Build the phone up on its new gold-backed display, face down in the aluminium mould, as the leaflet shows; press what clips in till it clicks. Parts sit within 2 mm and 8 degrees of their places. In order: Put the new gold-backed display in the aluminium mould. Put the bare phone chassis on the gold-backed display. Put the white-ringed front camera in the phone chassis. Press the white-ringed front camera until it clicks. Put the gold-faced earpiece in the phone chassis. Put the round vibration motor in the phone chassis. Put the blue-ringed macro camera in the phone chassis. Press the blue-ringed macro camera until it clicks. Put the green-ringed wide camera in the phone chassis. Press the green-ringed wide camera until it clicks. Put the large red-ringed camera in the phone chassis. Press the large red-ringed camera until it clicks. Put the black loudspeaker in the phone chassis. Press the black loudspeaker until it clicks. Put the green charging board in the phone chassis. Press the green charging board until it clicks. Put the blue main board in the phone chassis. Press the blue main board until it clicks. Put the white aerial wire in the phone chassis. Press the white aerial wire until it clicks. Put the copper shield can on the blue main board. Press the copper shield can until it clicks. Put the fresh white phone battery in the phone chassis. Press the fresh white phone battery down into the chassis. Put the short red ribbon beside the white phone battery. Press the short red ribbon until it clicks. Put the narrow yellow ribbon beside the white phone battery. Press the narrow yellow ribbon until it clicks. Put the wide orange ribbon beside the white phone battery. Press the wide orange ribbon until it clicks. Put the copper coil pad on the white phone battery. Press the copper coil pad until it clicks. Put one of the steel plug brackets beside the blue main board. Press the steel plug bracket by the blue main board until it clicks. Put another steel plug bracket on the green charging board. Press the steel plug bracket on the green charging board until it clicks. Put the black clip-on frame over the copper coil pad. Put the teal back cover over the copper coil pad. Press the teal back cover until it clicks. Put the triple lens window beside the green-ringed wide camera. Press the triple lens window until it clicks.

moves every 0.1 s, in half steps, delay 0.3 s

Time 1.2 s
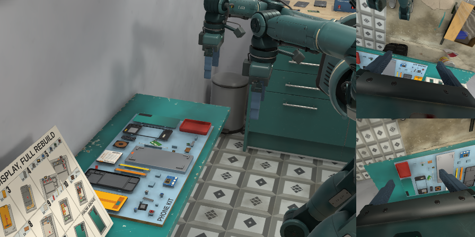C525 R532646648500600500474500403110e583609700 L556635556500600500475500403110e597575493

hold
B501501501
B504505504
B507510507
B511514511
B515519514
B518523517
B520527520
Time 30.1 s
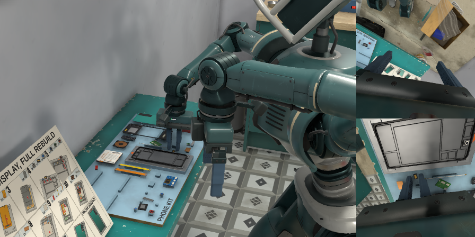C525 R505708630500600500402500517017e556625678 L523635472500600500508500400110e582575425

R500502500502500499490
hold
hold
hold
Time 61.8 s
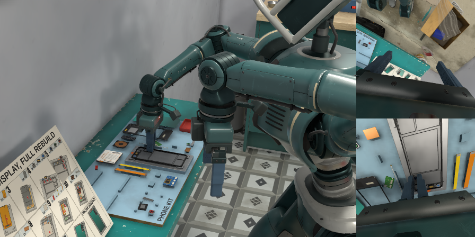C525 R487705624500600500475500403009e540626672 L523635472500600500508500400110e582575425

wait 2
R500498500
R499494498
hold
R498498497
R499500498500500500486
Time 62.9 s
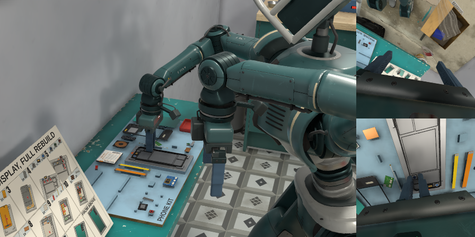C525 R487704623500600500475500403007e539626671 L523635472500600500508500400110e582575425

R500502500
R500506500
R500508500
R500508500
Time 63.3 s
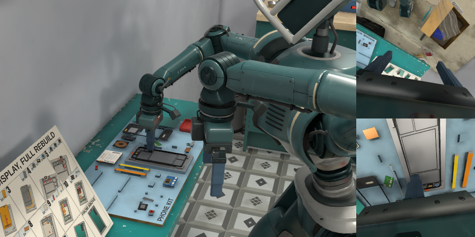C525 R487704623500600500475500403000e539626671 L523635472500600500508500400110e582575425

R500508500
hold
hold
R509492506
R521478515500496500520
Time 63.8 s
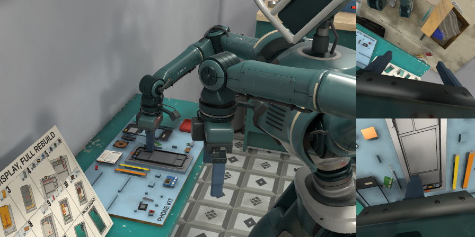C525 R487705623500600501474500403000e539627671 L523635472499600500508500400110e582575425

R546476533500490500500
R570484549500488500500
R581494556500486500500
R582502558500482500500
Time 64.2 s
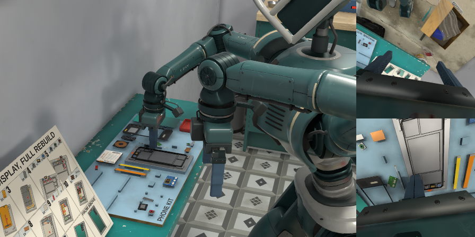C525 R490702626500600500477500403004e542626673 L523635472500600500508500400110e582575425

R573506551500482500500
R561510542499484498500
R541516529499486498500
R525518518500490500500
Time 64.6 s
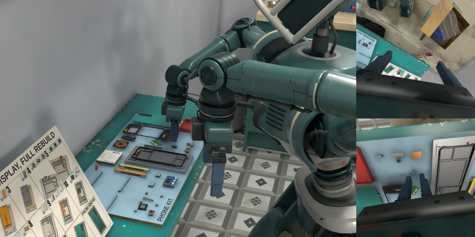C525 R508701638499600500489500401020e562622680 L523635472500600500508500400110e582575425

R512512509
hold
hold
R498512501502498499500
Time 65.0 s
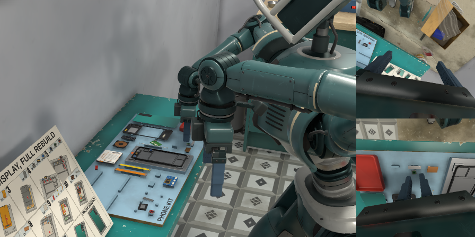C525 R516704643500600500498500400020e573619682 L523635472500600500508500400110e582575425

R498524501502496499500
R500522500
R500514500
R500508500
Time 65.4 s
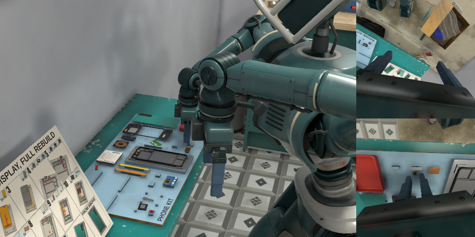C525 R516706644500600501499501400020e572619682 L523635472500600500508500400110e582575425

hold
hold
R500500500500500500489
hold
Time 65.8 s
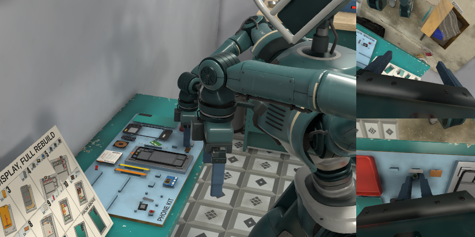C525 R516709644500600501500501400020e571620681 L523635472500600500508500400110e582575425

hold
hold
hold
R500500500500500500497
hold
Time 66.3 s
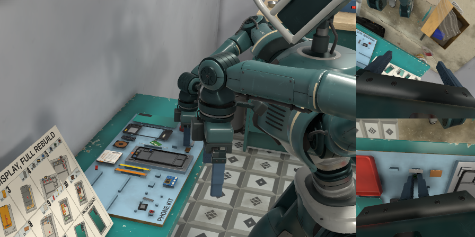C525 R516709644500600501500501400011e570620681 L523635472500600500508500400110e582575425

hold
R499480498
R492460495500502500500
R468458482500506500500
R441468468500510500500
R426482459500514500500
R422492456500516500500
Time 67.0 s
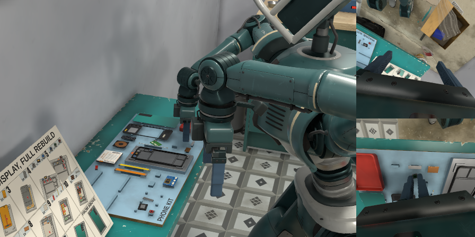C525 R513703642500600501498501400011e570620681 L523635472499600500508500400110e582575425

R422498456500516500500e412512474
R423500458500516500500e416506469
R430504463498516501500
R444508469498516501500
